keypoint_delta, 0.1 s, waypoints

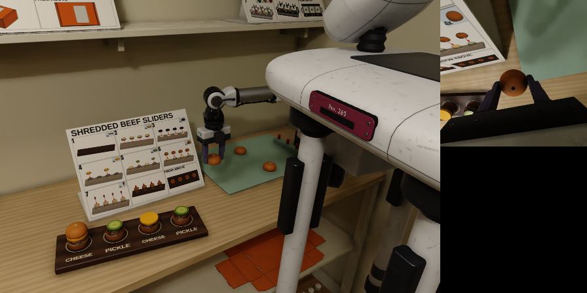R -14 545 1033, 0 100 0, 84 0 54, 55. Base. Camera 673, 1 43 90, 100 -2 0

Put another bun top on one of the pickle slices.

R467500444502500501494500497 B501500500
